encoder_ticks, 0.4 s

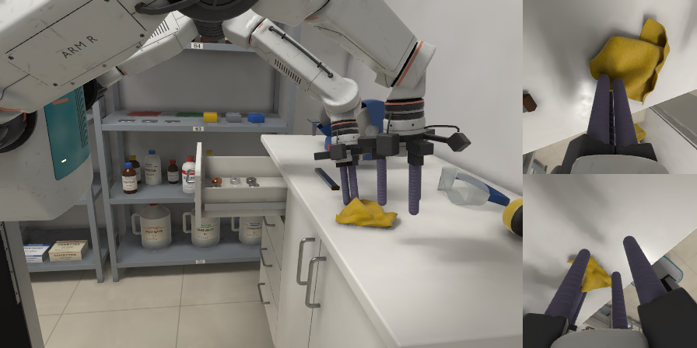R joints 124 17 42 73 -33 -80 -114, 748 -159 273, 14 -9 -99, -10 -99 8, 60. L joints 123 5 27 74 6 -51 38, 731 16 197, 9 -37 -93, 16 -91 38, 9. Torso joints 685. Camera 385 -692 522, 16 93 -34, 99 -15 5
3464,2240,2531,2876,1677,1136,746,60,3449,2108,2360,2884,2119,1462,2481,9,685

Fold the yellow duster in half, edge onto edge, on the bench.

3414,2144,2541,2777,1634,1165,713,55,3422,2196,2412,2918,2131,1517,2389,4,685
